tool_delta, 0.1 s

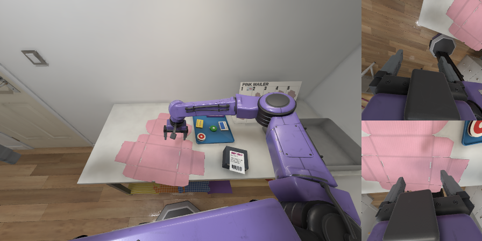R -31 580 357, -9 99 -5, 100 9 3, 94. L -522 327 125, 0 100 0, 99 0 16, 94. Base. Head -9 50. Camera 728, 0 77 64, 100 0 0

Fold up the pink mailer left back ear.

R524553549494504515500 L500500500
